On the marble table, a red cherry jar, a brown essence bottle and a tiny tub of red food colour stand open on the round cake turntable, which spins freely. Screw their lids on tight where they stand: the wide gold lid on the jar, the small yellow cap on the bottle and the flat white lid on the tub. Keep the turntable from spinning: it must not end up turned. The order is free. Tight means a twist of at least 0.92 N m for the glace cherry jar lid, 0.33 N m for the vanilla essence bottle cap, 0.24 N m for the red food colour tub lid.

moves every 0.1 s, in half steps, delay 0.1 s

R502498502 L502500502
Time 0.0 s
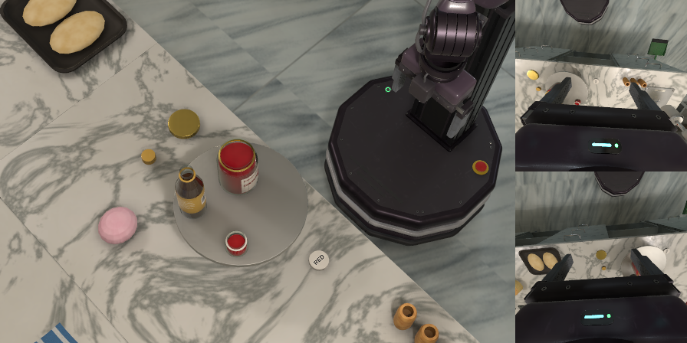C564 R493800500500600500567500426110e515727572 L565792418500600500567500426110e639724436

R502502502 L502504502
R502514502e499516494 L502514502e494516499
R502530502e499532494 L502528502e494532501
R502540502e499542494 L502540502e494542499
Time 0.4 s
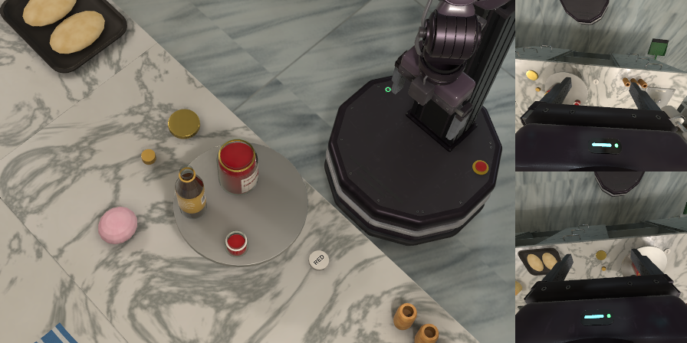C564 R493803500500600500567500426110e515729572 L565794418500600500567500426110e639725436

R502548502e495544495 L502548502e495546495
R502548502e495544495 L502548502e495544495
R502542502e499540494 L502542502e496540499
R502536502e501538494 L503538504e494540501
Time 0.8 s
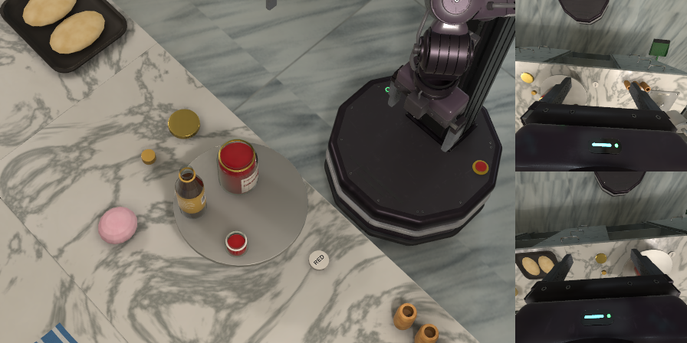C564 R493813499500600500567500426110e514738572 L565805418500600500567500426110e639735435

R502538502e499540494 L503538504e494542499
R502538502e499542494 L502538502e494540499
R502538502e499540494 L502538500e494540501
R502538502e499540494 L502536502e494540501
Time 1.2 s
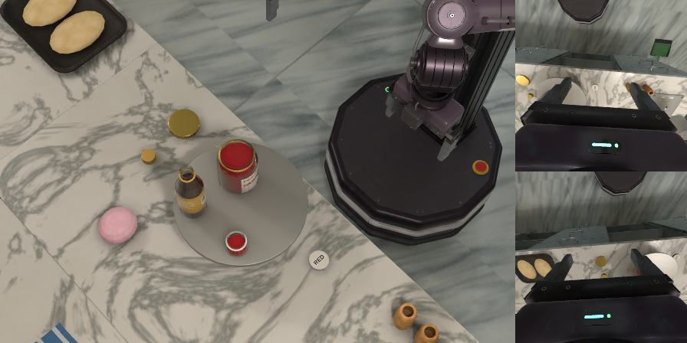C564 R494822500500600500567500426110e514747572 L565814418500600500567500426110e639744435

R502538502e499540494 L502538502e494540499
R502532502e501538494 L502532502e492538501
R502520502e505530493 L502520502e491530506
hold
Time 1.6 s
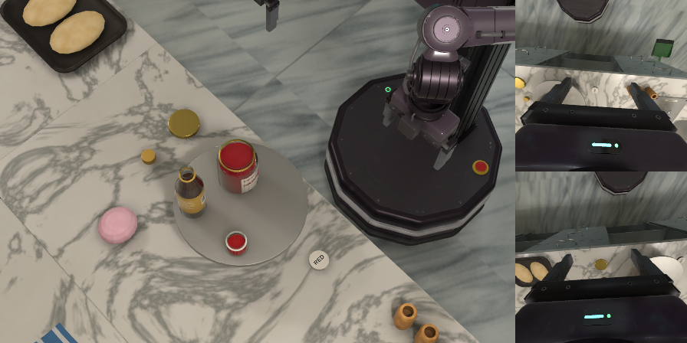C564 R494830499500600500567500426110e515756572 L565821418500600500567500426110e639752435

hold
hold
hold
L500502502
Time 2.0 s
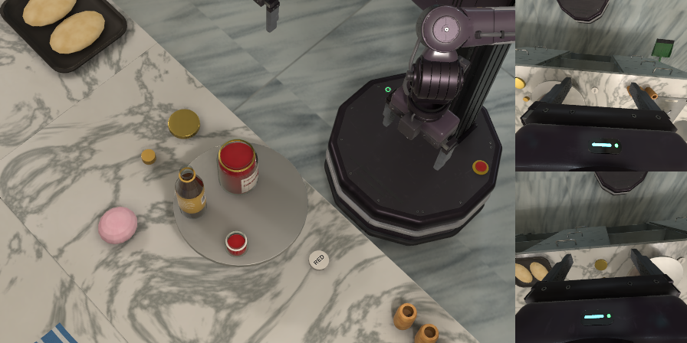C564 R494830500500600500567500426110e515757572 L565821418500600500567500426110e639754436

R494498503498498502460 L498502500500504502462
R474492505491488506460 L492500500503518504500e495496505
R453486509481478510460 L484500499503534507500e493496505
R430480517474468515460 L474500501504548511500e492502500
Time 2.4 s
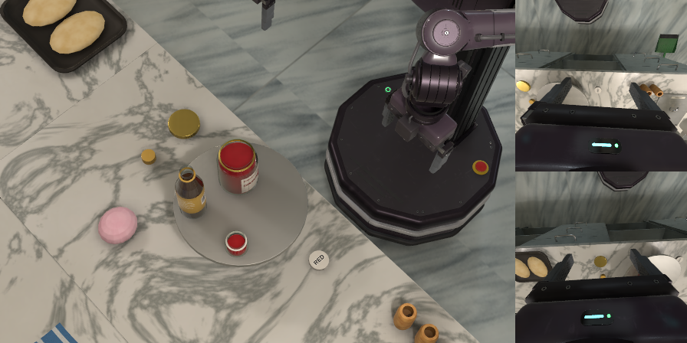C564 R489829500497600495572499431100e515758574 L564822418498600502560502420110e639754436

R411478527472458524460 L465500498507562515500e493508493
R395478538470452534473 L458502496506574521500e492510487
R389480549471448542500 L454504494505580526500e490516479
R389488558476448547500 L454504494503582528500e488528468
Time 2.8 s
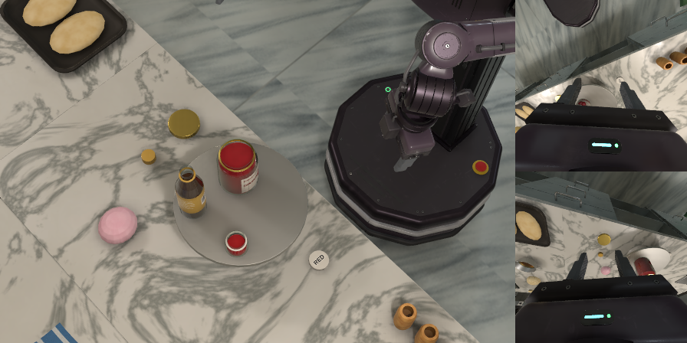C564 R468825507483594471591503458051e514765592 L555823417488599510512511401072e638755435

R392500563481450552500 L452504495502584530500e485536462
R395516567488452557500 L452504493498582535500e484540460
R402532563497454558500 L454506494497576537500e487538466
R418544552504460552500 L460506493496568535500e489534472
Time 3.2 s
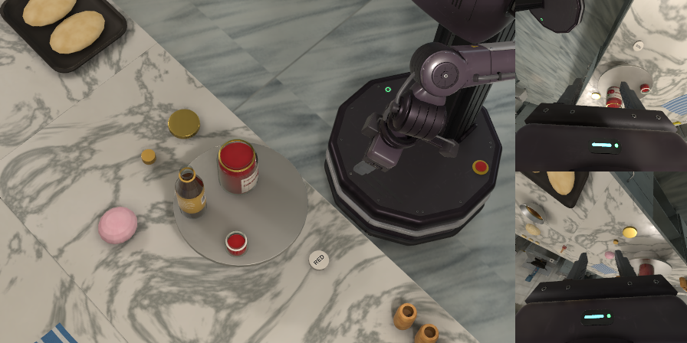C564 R444826521464579450592538493051e514785613 L544824416475594523449507414072e636762428

R432550541507466548500 L464504495494560534500e487530476
R438564530513466548500e486650501 L462506493493560538500e490526479
R440588515520460553500e494632489 L456508494490566545500
R444604496526456554500 L452508493487568549500
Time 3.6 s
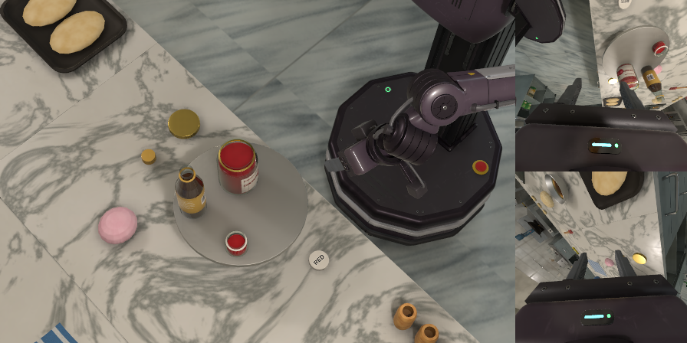C564 R428839529452567443570568521051e511816617 L534825415463586534416484449072e634768423

R455604476530454553500e498534490 L451510491483564552500
R469596455532454551500e486552468 L451510491482562556500
R485588430533452545500e475566446 L452510493481558559500
R495580409534450542500e471562430 L450512493477554561500
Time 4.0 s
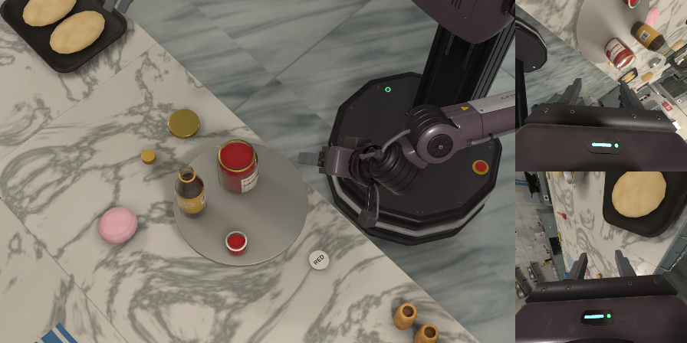C564 R419862521449562440527578557051e510830614 L522828413451574546416446497072e632775419

R505566397532448543500 L447512490473550564500
R516556389532448541500 L447514490470548567500
R523542384532448541500 L447516490466542569500
R530530380530446541500 L447516490463536572500
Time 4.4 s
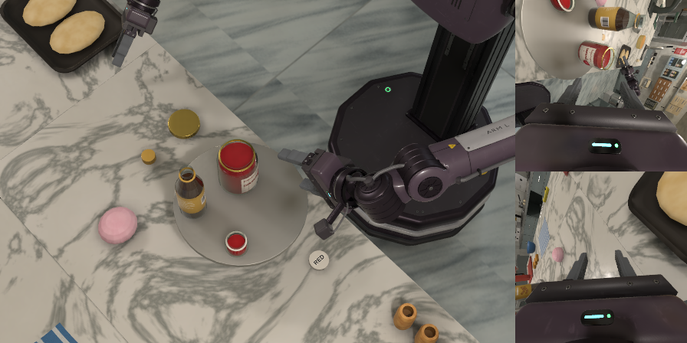C564 R419876501454562437484564575051e504841598 L511830411440559553451420534072e629784414

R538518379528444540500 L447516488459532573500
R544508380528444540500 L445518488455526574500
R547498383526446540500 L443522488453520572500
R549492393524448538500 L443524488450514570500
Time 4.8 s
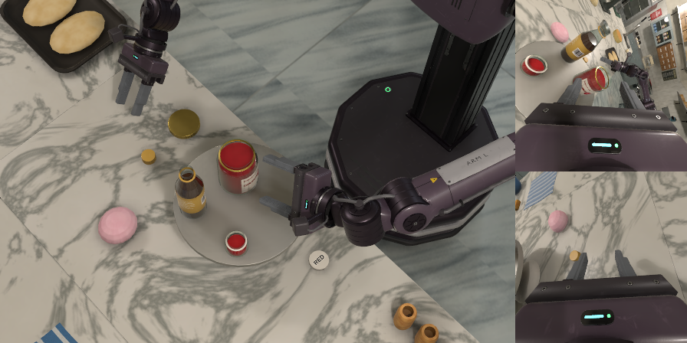C564 R427881471464565433432531567051e498843580 L497835408425536555515428568072e623796412

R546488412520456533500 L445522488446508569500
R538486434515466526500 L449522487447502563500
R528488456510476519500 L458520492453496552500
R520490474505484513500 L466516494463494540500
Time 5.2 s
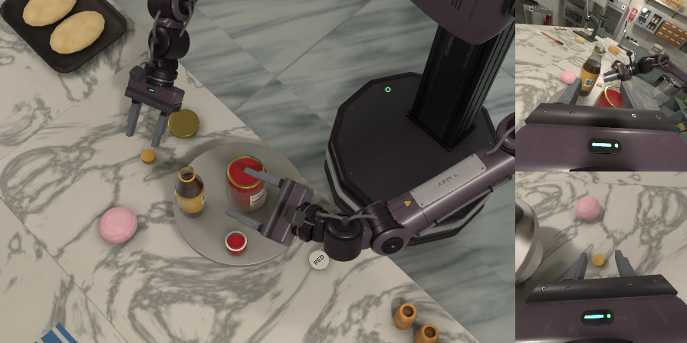C564 R436879452469567432411504544051e495840565 L485841405414517549544475586072e613809413

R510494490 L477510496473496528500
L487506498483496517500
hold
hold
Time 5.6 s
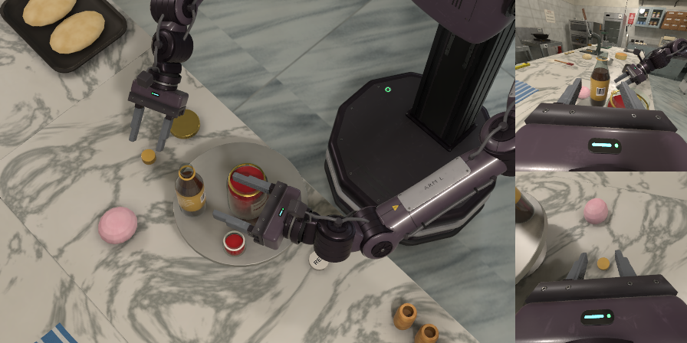C564 R437878450470567432408500540051e495839563 L480841404411508544544499590072e608815415

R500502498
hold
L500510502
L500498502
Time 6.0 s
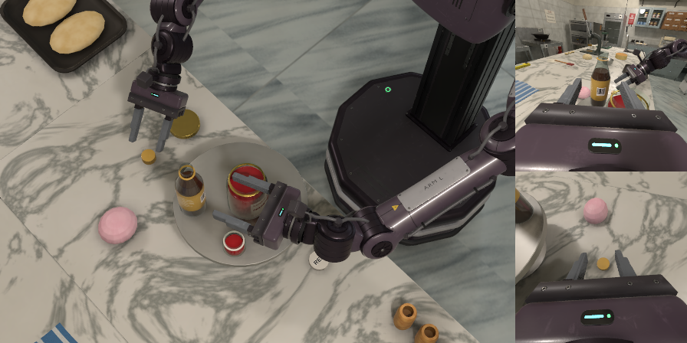C564 R437878450470567432408500540051e495839562 L480841404410508544544499590072e607816415

L503486504498500500532
L506478509
L514476520498498500500
L525484536500496500500
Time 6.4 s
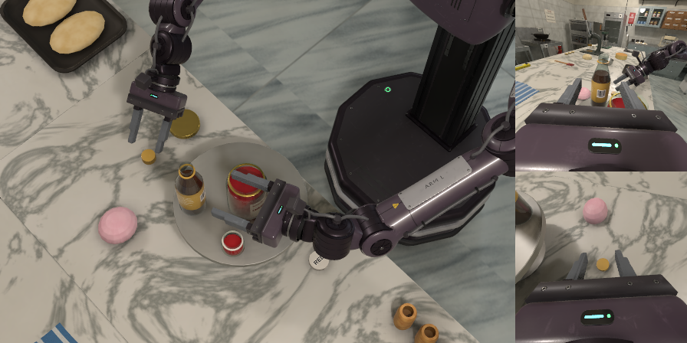C564 R437879449470567432408500540051e495839563 L480839405410509544544500590072e609813415

L532496543500494500500
L530506541
L523516534500498500500
L512534520
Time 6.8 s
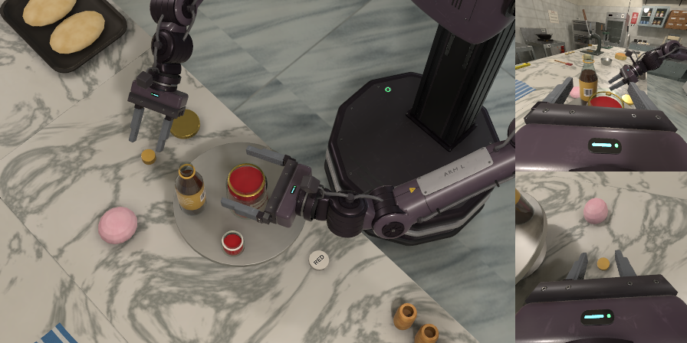C564 R437878450470567432408500540051e495839563 L485838412409509541541500591104e617805412

L505550507
L502554502
L502548502
L505534503
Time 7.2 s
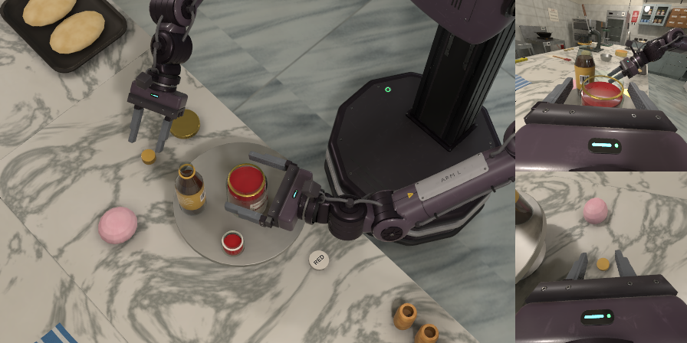C564 R437879449470567432408500540051e495839563 L486850414409509540540500591104e617810411

L505518503
L502506502
hold
hold
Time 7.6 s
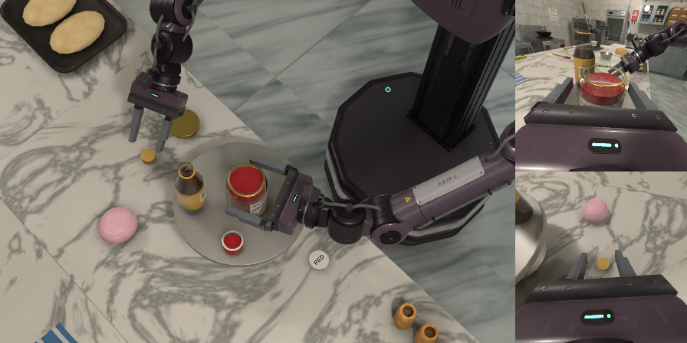C564 R437878450470567432408500540051e495839563 L486854415409509540540500591104e616813412

L504498501500498500460
L504498501500498500460
L502498502500500500460
hold
hold
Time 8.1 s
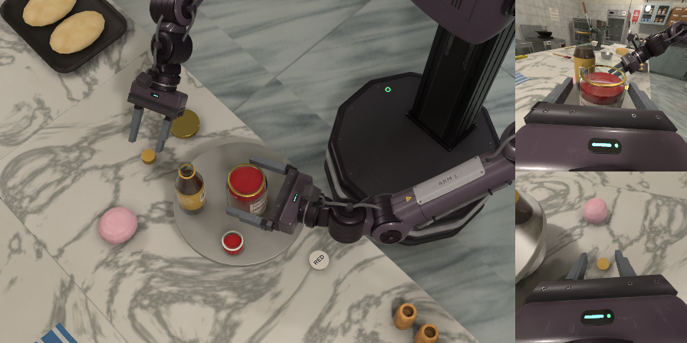C564 R437878450470567432408500540051e495839563 L486854415409509540540500592104e616813412

L504498501500500500460
L504498501500500500460
L504498501500500500490
L502496502500500500490
L502494502500500500490
L503492504
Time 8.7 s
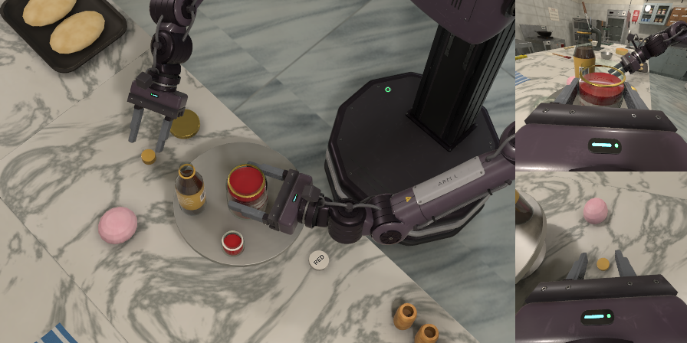C564 R437878450470567432408500540051e495839563 L486854415409509540540500592079e616813412

L504492509
L503492518
L503492528e504508497
L503492536
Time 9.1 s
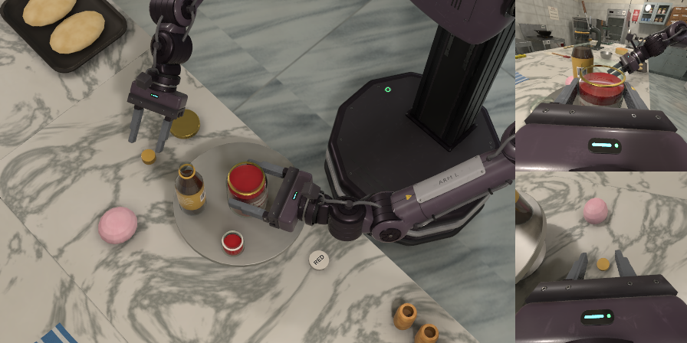C564 R437879449470567432408500540051e495839563 L486853416409510540540499592079e617812411

L504494544
L503494546
L503496540
L504496532
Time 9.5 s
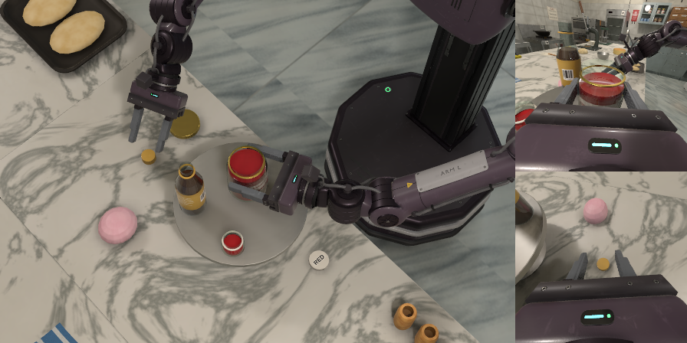C564 R437878450470567432408500540051e495839563 L487853424409509540540500592079e618811411

L504496522
L503496514
L503500507
L503502504500500502521
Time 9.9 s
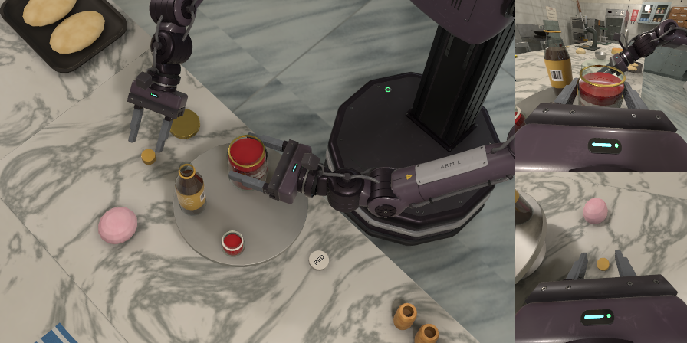C564 R437879450470567432408500540051e495839563 L487853430409509540540500592079e618810411

hold
hold
hold
hold
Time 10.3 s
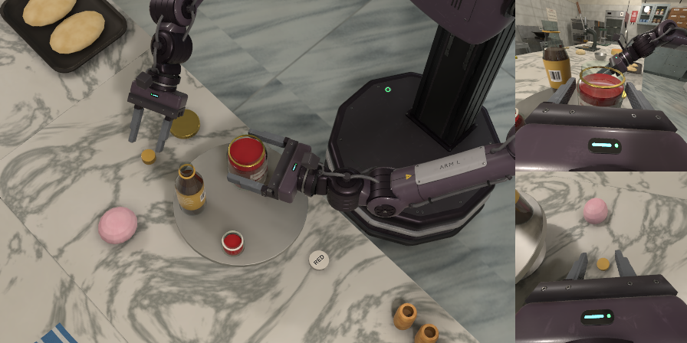C564 R437878450470567432408500540051e495839563 L487853431409508540540500592094e618811411

hold
hold
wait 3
L504498501
L507498503
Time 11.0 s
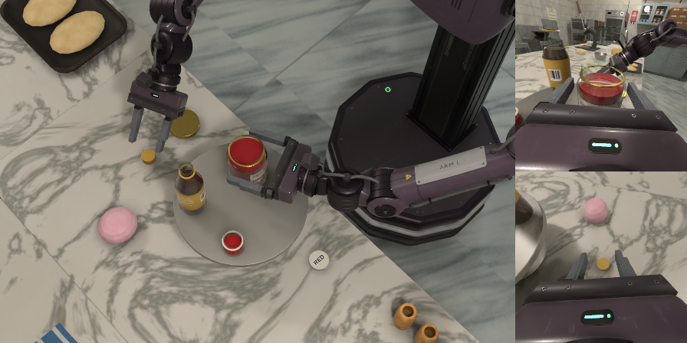C564 R437878450470567432408500540051e495839563 L487853431409509540540500592100e618811411

hold
hold
hold
L517482495
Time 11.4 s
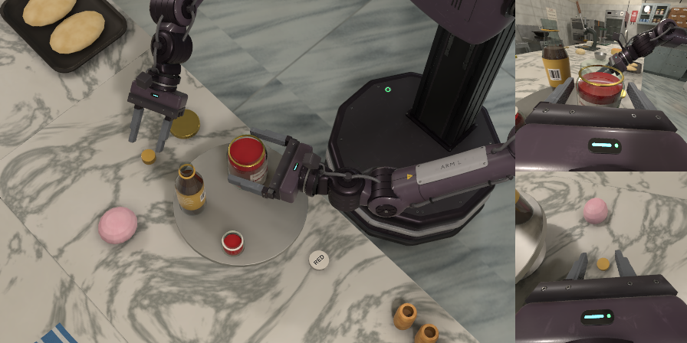C564 R437878450470567432408500540051e495839563 L487853431409509540540500592100e619811411

L536464487
L553446478e559480489
L560436474500500500474e565476490
L543440468e546480495
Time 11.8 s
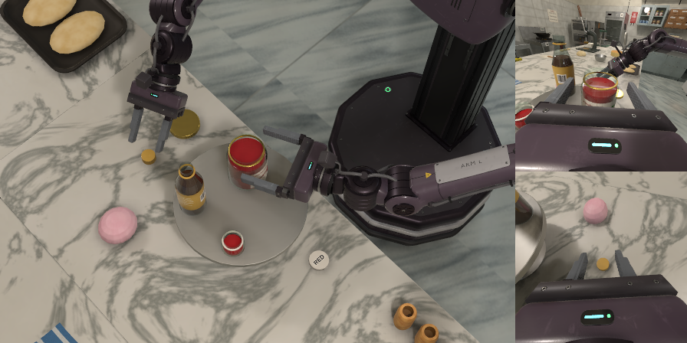C564 R437879450470567432408500540051e495839563 L494847428409509539540500592100e627807409

R502500502 L513452461
R500510502 L466472451
R498522500 L428486444
R498534500 L414496443
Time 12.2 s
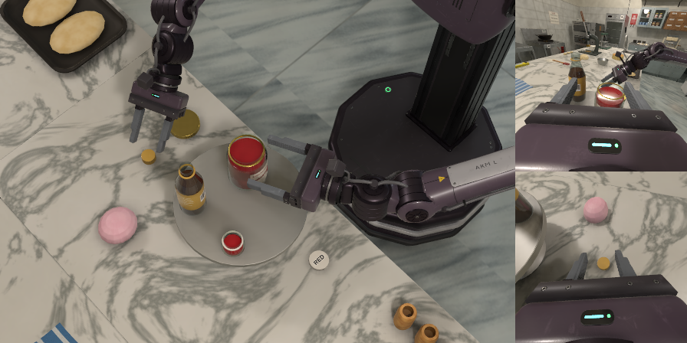C564 R437880450470567432408500540051e495839563 L494836417409509540540500592080e631804409

R500540502 L419500448
R502536502500500500500 L441516466
R504532501 L465534486
R504522501 L483538497
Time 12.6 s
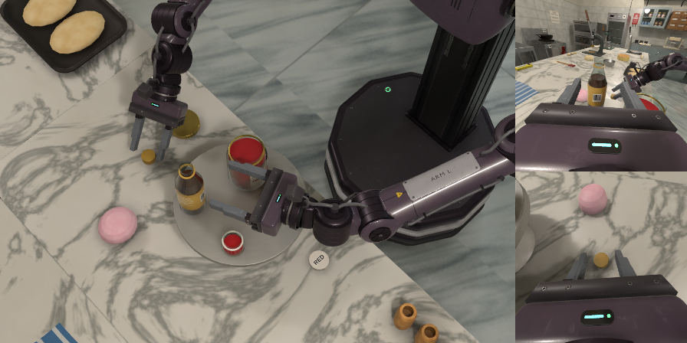C564 R436889449470567432408500540051e496842562 L477839408409509540540500591074e613812413

R503514504 L494530501
R502506502 L500516502
L501504504
hold
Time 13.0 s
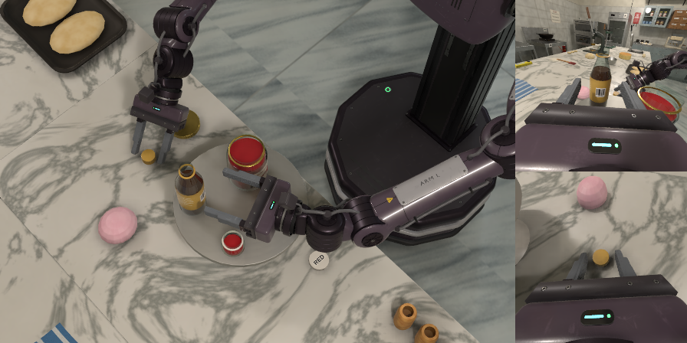C564 R436892450470567432408500540051e497843562 L476844407409509540540500592074e608817415

R502496502500500500460
R502496502500500500460 L504498501
R502498502500500500460
R504498501500500500460
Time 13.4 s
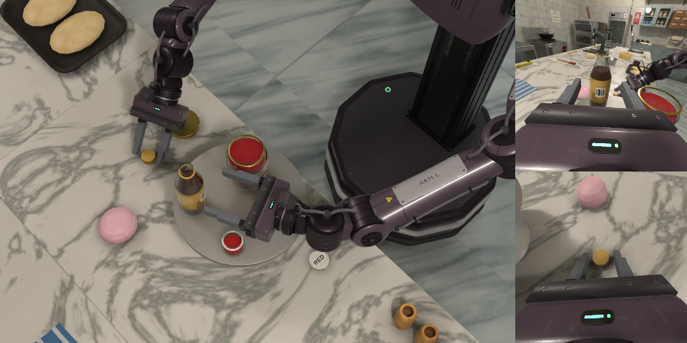C564 R436892450470567432408500540039e497843562 L475845408409509540540500592074e608817415

R504498501500500500469
hold
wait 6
R505496503
hold
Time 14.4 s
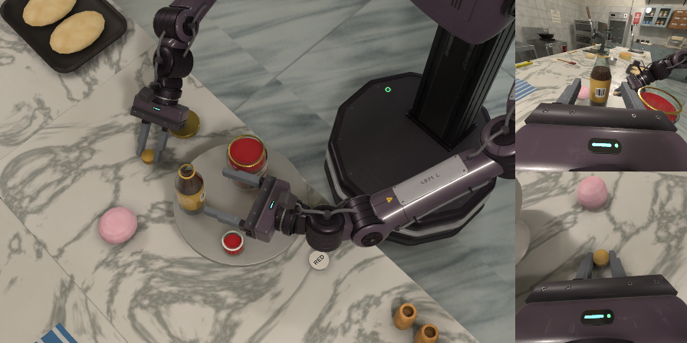C564 R437892450470567432408500540029e497843562 L475845407409509540540500592074e608817415

hold
hold
R504476501 L493502505
R504452499 L482504512
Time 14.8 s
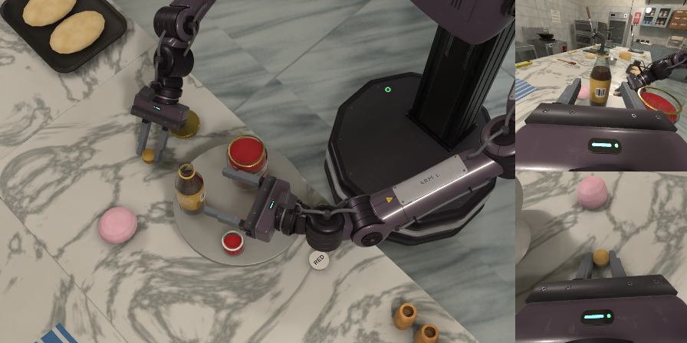C564 R437891450471567432408500540029e497843562 L475845407409509540540500592074e608817415

R503428495500498500500 L470506516
R508412490500496500500 L461508518
R517400481500490500500 L459510520500498500500
R523396471500486500500 L463506519
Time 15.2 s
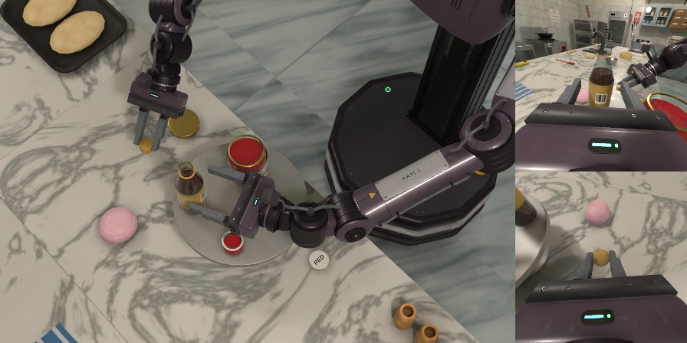C564 R438875448472567431408500538029e495838562 L467847411409509540540500592074e601821420

R526394467500486500500 L476502515
R526396467502486500500 L489500508500500500460
R528394466500484502500 L498498502500500500460
R528396466500484502500 L504498501500500500460
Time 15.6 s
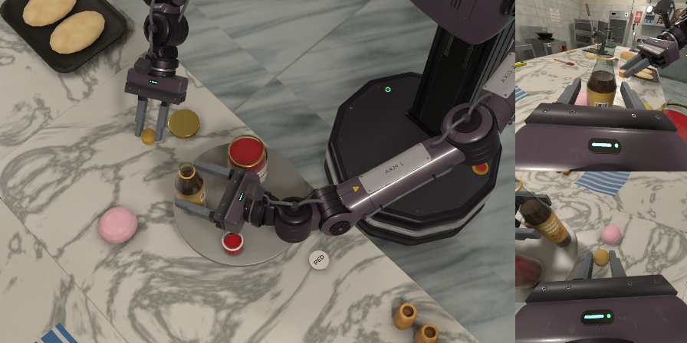C564 R443852441480567429404500527029e492827554 L461848413409509539540500592074e594823425

R531402462500482500500
R534406455500480500500
R534422453500480500500 L505498503500500500460
R534438455500482500500 L505498503500500500490
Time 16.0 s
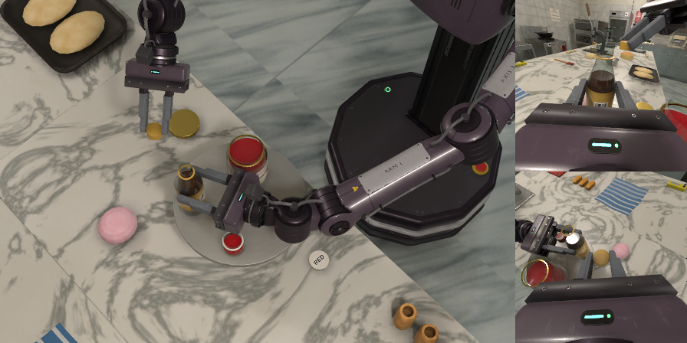C564 R448833433489567427401500515029e494812541 L461848413409509539539500592053e593824425

R533452459500482500500 L505498503500500500490
R529472470502486500500e566422418 L507498503500500500490
R521486480500492500500e564440431
R514490487498494502500e551466448
